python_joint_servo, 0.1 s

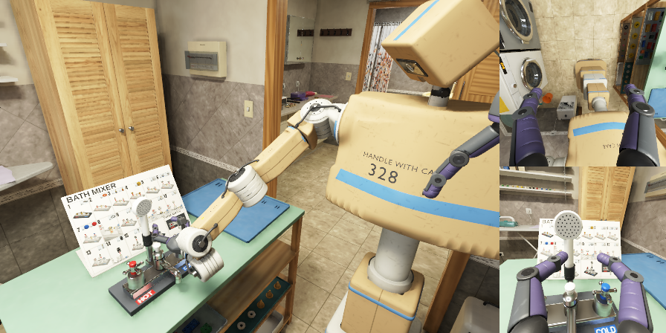R joints 52 22 -59 23 -75 -115 -77, 376 -601 237, -16 -99 0, -99 16 0, 45, tips 0 -31 146, 0 31 147. L joints 159 -9 -146 71 -49 83 -104, 385 120 592, 1 0 -100, 0 -100 0, 126, tips 0 75 146, 0 -74 147. Torso joints 668. Base. Camera 780 55 759, -72 -57 -40, -62 78 1
right.servo_j([0.911, 0.385, -1.024, 0.402, -1.308, -2.014, -1.349])
right.gripper.move(0.045)
right.move_thumb(0.000, -0.031, 0.146)
right.move_index(0.000, 0.031, 0.147)
left.servo_j([2.780, -0.155, -2.546, 1.247, -0.848, 1.453, -1.809])
left.gripper.move(0.126)
left.move_thumb(0.000, 0.075, 0.146)
left.move_index(0.000, -0.074, 0.147)
torso.move(0.668)
base.move(0.000, 0.000, 0.000)

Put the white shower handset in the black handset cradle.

right.servo_j([0.927, 0.352, -1.021, 0.328, -1.349, -2.014, -1.295])
right.gripper.move(0.046)
left.servo_j([2.779, -0.155, -2.542, 1.249, -0.849, 1.450, -1.808])
